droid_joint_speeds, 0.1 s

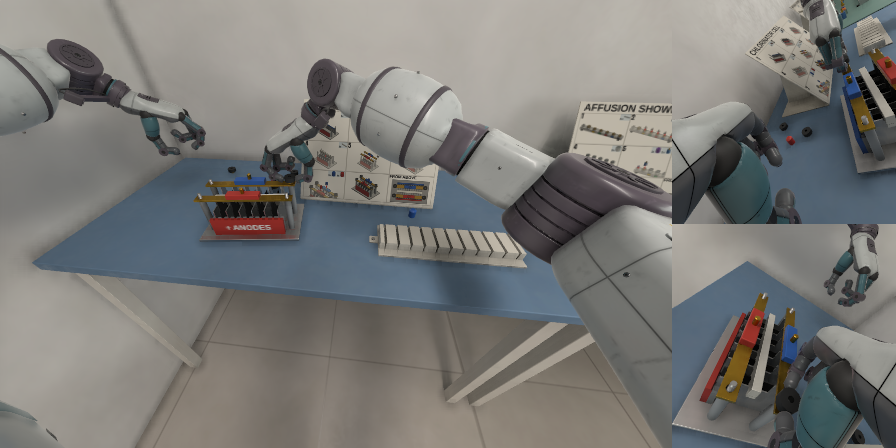R joints 123 -1 -76 71 100 -70 -31, 708 342 112, 0 0 -100, -18 98 0, 16, tips 24 33 133, 28 84 135, 9 55 88. L joints 4 98 34 76 135 -68 -61, 689 672 153, 11 -10 -99, -70 70 -14, 18, tips 25 -32 134, 25 -85 135, 9 -55 92. Torso joints 282. Camera 256 31 420, 71 28 -65, 37 -93 0

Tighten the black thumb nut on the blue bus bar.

[0.00, 0.00, 0.00, 0.00, 0.00, 0.00, 0.00, 0.90, -0.049, 0.016, 0.001, 0.049, -0.027, 0.001, 0.000, 0.000, 0.000, 0.00, 0.00, 0.00, 0.00, 0.00, 0.00, 0.00, 0.85, 0.000, 0.000, 0.000, 0.000, 0.000, 0.000, 0.000, 0.000, 0.000, 0.000]
